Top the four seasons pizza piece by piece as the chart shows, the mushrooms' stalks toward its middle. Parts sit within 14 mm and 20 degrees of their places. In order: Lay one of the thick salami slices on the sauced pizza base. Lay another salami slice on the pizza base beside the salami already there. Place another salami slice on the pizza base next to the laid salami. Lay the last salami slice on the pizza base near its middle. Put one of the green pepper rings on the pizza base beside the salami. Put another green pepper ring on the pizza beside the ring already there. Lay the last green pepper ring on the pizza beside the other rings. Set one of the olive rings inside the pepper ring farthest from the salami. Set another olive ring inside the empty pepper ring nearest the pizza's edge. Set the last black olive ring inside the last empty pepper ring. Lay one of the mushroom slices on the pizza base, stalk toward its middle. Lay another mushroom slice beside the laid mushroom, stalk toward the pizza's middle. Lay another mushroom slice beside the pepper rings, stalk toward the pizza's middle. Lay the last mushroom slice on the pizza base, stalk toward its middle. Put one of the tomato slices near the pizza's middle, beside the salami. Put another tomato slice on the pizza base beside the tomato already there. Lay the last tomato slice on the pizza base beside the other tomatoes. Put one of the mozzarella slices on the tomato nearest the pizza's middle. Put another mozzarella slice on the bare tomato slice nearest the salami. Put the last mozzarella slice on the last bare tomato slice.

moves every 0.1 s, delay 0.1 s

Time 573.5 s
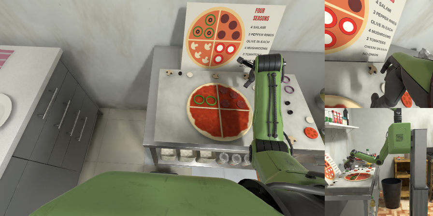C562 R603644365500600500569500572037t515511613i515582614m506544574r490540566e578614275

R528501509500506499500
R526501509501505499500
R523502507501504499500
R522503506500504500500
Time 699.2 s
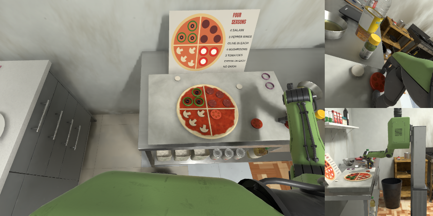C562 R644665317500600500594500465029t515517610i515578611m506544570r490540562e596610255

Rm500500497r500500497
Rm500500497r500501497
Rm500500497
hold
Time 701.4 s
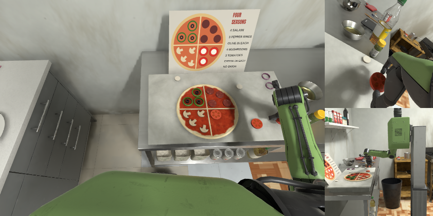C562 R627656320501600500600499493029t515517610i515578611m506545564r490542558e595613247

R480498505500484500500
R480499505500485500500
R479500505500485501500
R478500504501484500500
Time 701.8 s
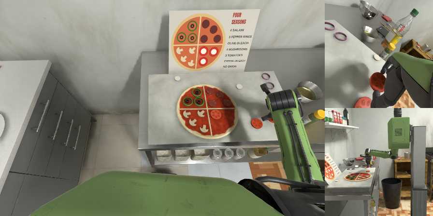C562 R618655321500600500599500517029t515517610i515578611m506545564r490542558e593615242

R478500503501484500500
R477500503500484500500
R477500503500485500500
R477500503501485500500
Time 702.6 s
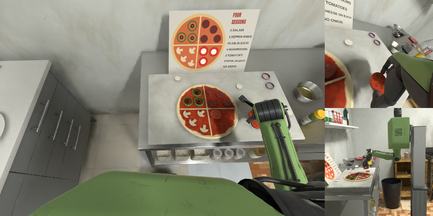C562 R599655324501600502579498561029t515517610i515578611m506545564r490542558e586620235

R473501504501484499500t501501499
R475502504501485499500
R477503504502487499500
R479504503502488500500
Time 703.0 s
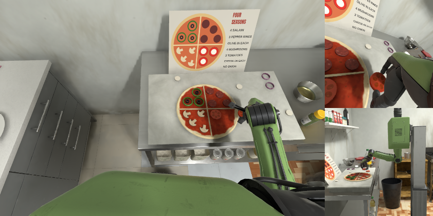C562 R588655326502600503563496578030t516517610i515578611m506545564r490542558e581623233

R480504502501489499500
R482503502501491499500i500498499
R484504502501492500500
R487506502501493500500t499501500
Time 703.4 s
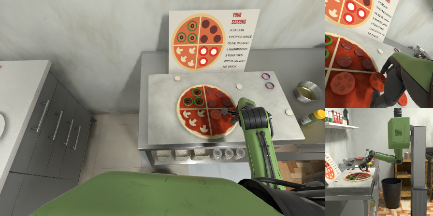C562 R579656327503600506549494587030t516517609i515578611m506545564r490542558e574625231

R490508502500495500500t499502500
R493508501500496500500
R496507501
R499507500500499500500
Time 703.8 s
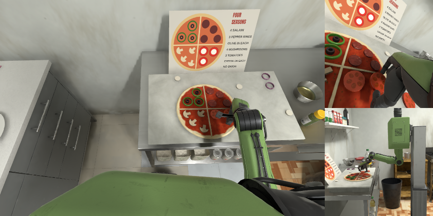C562 R575659328503600507542493591029t515517609i516577610m506545564r490542558e570627230

R499506500
hold
R500501500500500500500
hold
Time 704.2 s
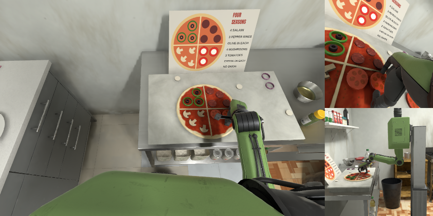C562 R575662328502600507541493591029t515517609i516577610m506545564r490542558e569627230

hold
R500497500i500499500
R500495500t500501500
R500494501500501500500t500499501i500501501
R500494501t499498504i500502504
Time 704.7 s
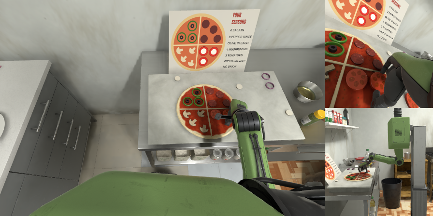C562 R575661328503600507541493591029t515517609i516578611m506545564r490542558e569627230

R500496500
Rt500499502i500502503m500500501r500500501
Rt501497502i500502502m500499505r500499504
R500500500t501497501i500503501m500500506r500499505
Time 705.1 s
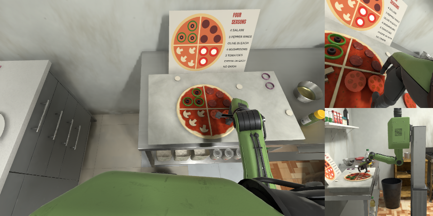C562 R575659328503600507541493591033t514515613i515580614m506545564r490542558e570627230

R500499500t501496501m500500506r500499506
R501496499500501500500t500498500m500500505r500499505
R503493499500502500500m500499504
R507493498500504500500
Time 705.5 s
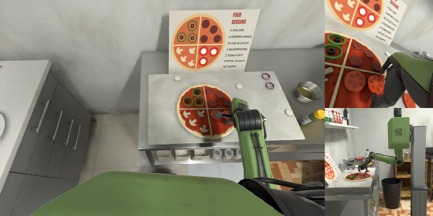C562 R575658328503600507542493590037t515511614i515583615m506544571r490541564e570627230

R511494497499506501500t500499500i500501500
R514496496499508501500
R516498496499509501500
R518500496498510501500
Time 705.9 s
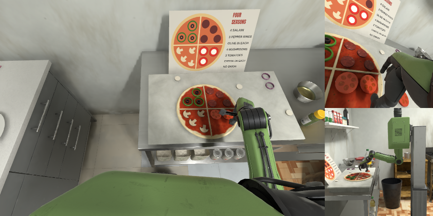C562 R579656327502600506550494586038t515510614i515583615m506543574r490540566e575625231

R519501495498511501500
R521502494498512501500
R522502493498513501500
R522501494499514501500
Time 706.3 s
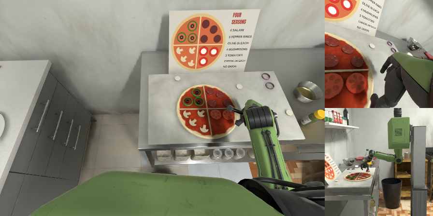C562 R588656324501600503564497577038t515510614i515584615m506543574r490540566e580623231

R522500495499514501500
R521501495499513500500
R519501495499512500500
R517503495499510500500
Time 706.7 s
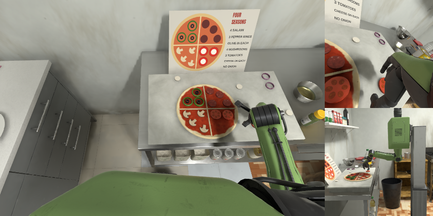C562 R598657322500600501580500560038t515510614i515584615m506543574r490540566e587619232

R515504495499508500500
R513505496500507500500
R511506497500505500500
R507507498
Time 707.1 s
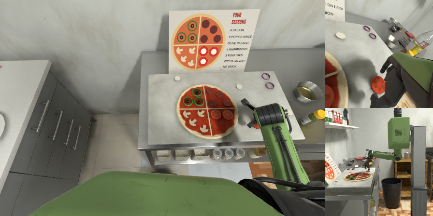C562 R604659320500600500586500551038t515510614i515584615m506543574r490540566e589618233

R504508498500499500500
R502508499500498500500
R501506499500498500500t500502496i500498496
R500505500500498500500t500503500i500497500
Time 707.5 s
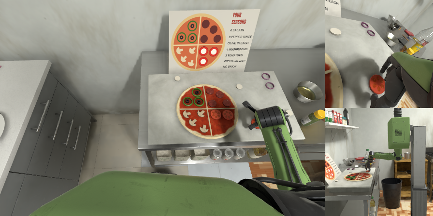C562 R606662319500600500586500550038t515510614i515584615m506543574r490540566e589618232

R500503500500498500500t500502497i500498497
R500503500
R500502500500499500500t500502496i500498495
R499502500500499500500t500503500i500498500
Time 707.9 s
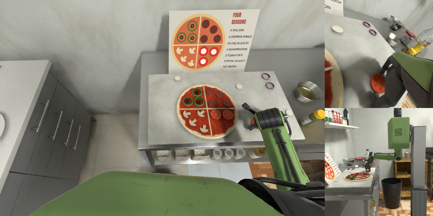C562 R606664319500600500585500552034t515513611i515581612m506543574r490540566e589618231

R499502499500499500500t500501498i500499498
R500502499500499500500t500502500i500498500
R500502500t500503500i500496499m500500497r500500497
Rt500499500i500501500m500500501r500500501
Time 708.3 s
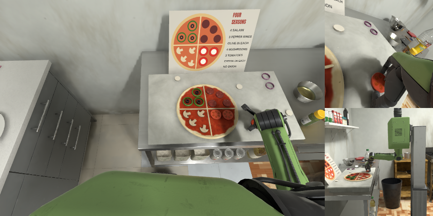C562 R606665319500600500584500554031t515515609i516579610m506543574r490540566e589618230

Rt501499499i500502499m500500501r500500501
Rt501498499
Rt501498499i500502499
Rt501503498i501497498
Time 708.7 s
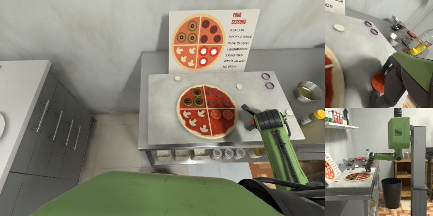C562 R606665319500600500584500554032t516514609i516579609m506543574r490540566e588618230

R500500499t501505498i501495499
hold
Rt500502500i500499500
Ri500497499m500500499r500500499
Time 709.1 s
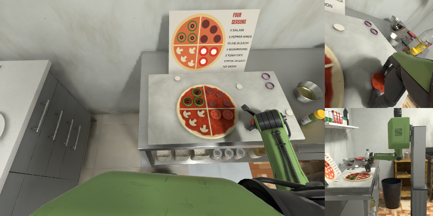C562 R606666319500600500584500554028t516517607i516577608m506543574r490540566e589618230

Rt499503500i500496498m500500497r500500497
hold
Rt500505499i501495499m500500497r500500497
R500497500500501500500m500500497r500500497
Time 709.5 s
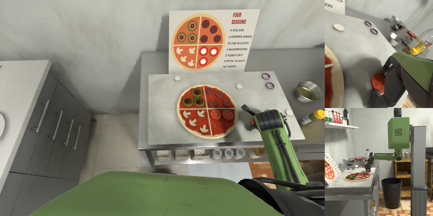C562 R606666319500600500584500554027t516517607i516576607m506543572r490540563e589618230

R500493500500502500500m500500497
R499490500500503500500m500500497r500500497
R496489500
R493489501m500500497r500501498
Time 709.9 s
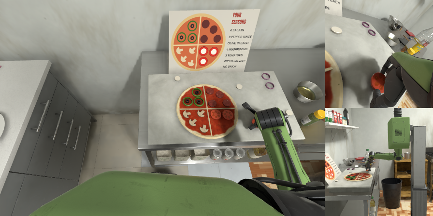C562 R605662319500600500586500551027t516518607i517576608m506543568r490540560e589618231

R490489501500498500500
R486491499500495500500
R483493498500493500500t501504499m500501498r500501499
R480494498500491500500
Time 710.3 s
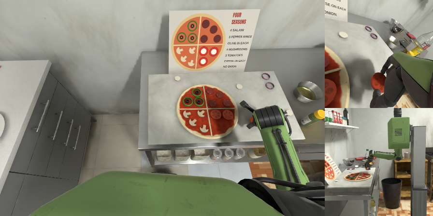C562 R601658319500600500583500555027t516518607i517576608m506543565r490541559e588618231

R477495498500489500500
R475497497500487500500
R474499497500486500500
R473499497501485500500
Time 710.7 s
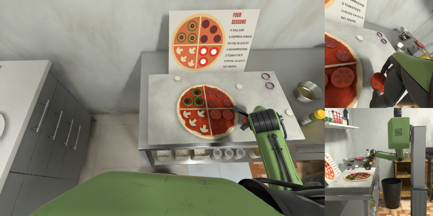C562 R591656318500600500572500569027t517517607i517576608m506544564r490542558e585620228

R472498497502485500500
R472498496502485500500
R473498496502485499500
R474500496503486499500
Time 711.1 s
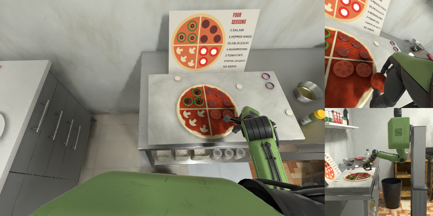C562 R579655316501600503554497584027t517517607i517576608m506544564r490542558e579622223

R475501498503487499500
R477502498503488499500
R479502498503489499500
R482504498503490499500
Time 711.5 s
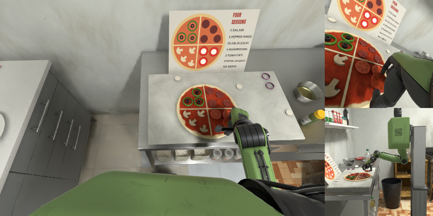C562 R569655315502600508537492593027t517517607i517575608m506544564r490542558e572624218

R485505498503492499500
R488507499502494499500
R491508500501495499500
R494508500501497500500
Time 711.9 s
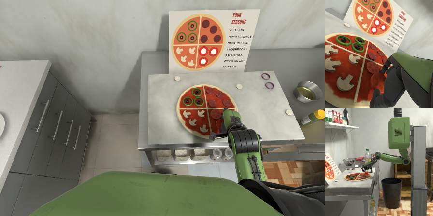C562 R563658315503599511525488596027t517517607i517575608m506544564r490542558e564626214

R497507500
R499506500500499500500
R500506500
hold
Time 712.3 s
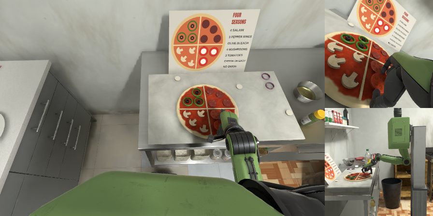C562 R562661315503599512523488596027t517517607i517575608m506544564r490542558e563626213

hold
hold
R499498501t500502499i500498499
R499496501t499500500i500499500
R499494501t500498500i500502500
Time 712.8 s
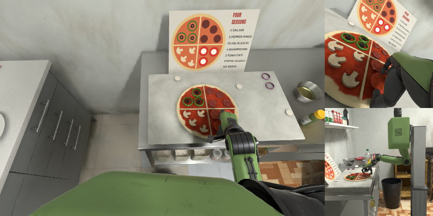C562 R562661315503599512523488596027t517517607i516576608m506544564r490542558e562626213

R500494501t500497501i500503500
Rt499496502i499503502
Rm500500501r500500501
Rt499499501m500499505r500499504
